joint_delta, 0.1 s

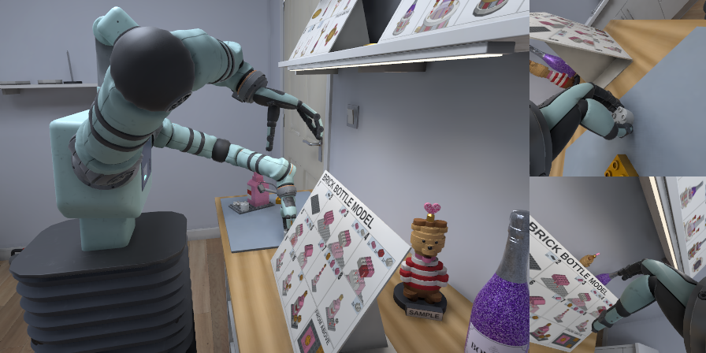R joints 122 87 -81 135 -148 124 -141, 413 -266 383, 16 -27 -95, 93 -27 23, 81, tips 13 -10 103, 18 89 104, 3 89 105. L joints 62 39 -63 84 108 -64 -24, 491 45 24, 0 1 -100, -5 100 1, 26, tips 13 -19 104, 17 -58 105, 3 -58 105. Torso joints 271. Base. Camera 228 -883 504, 19 94 -29, 98 -20 -2

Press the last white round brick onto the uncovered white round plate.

Rt500500500 L500500500500500500500485t500495500i500503500m500502500 B500500500
